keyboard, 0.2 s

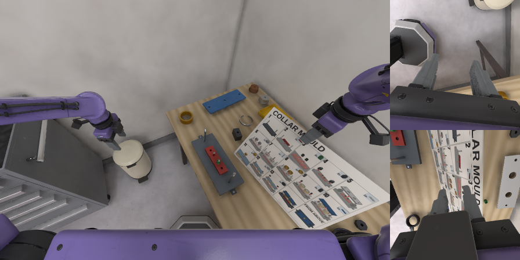R 371 413 265, -5 100 7, 81 0 59, 30. L -315 538 323, 1 100 0, 4 0 100, 57. Base. Head 0 55. Camera 1520, 0 82 57, 100 0 0

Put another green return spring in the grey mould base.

R> d34 r11 s11 q5
